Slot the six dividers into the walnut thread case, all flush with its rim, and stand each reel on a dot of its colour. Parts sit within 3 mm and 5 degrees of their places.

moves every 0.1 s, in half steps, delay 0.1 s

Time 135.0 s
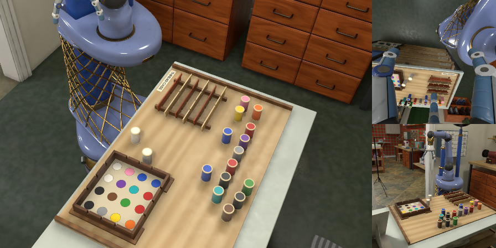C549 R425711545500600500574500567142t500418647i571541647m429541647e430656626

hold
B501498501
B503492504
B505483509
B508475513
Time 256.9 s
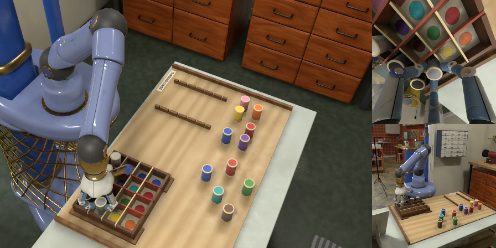C549 R453779410500600501492501400030t500477646i520512646m479512646e459678481

R500502500t500498500i501501500m498501500
Rt500495500i504502500m496502500
Rt500495500i504502500m496502500
hold
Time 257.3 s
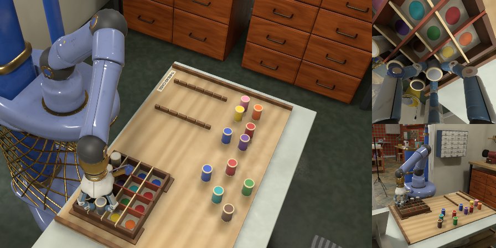C549 R453779410500600501491501400039t500472646i524514646m476514646e459678481

R500498500i502501500
R500492500t500499500
R501484498
R500472500
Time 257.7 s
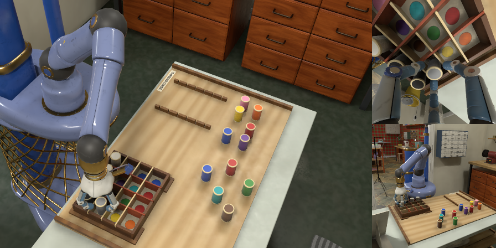C549 R453778410500600501491501400042t500471646i525515646m475514646e459677482

R506462500
R542462501498500499500e510498520
R582468500
R606482499499504497500
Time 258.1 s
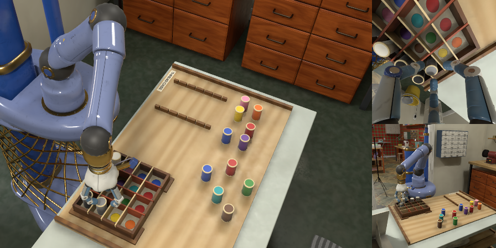C549 R462770410500600500491500400043t500470646i525515646m474514646e460677486

R614492498498506493500
R618500499497506491500
R622504500495508490500
R621504498493508489500e537536508
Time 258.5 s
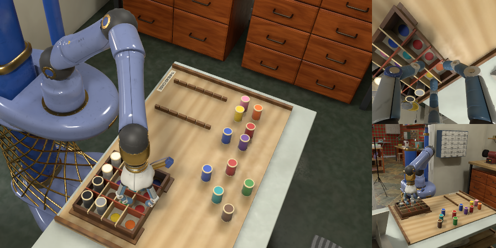C549 R485769409505600498487499401043t500470646i525515646m474514646e465681487

R621502498493508489500
R624502501493508489500m500501501
R626502499494510487500
R625502499493508489500
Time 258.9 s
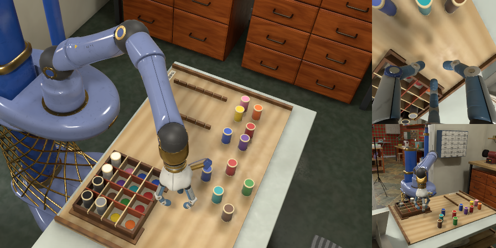C549 R512770409511599493480495402043t500470646i525515646m474515647e473690487

R623502498493506489500
R616502498494506492500
R601504500496506492500
R571508500
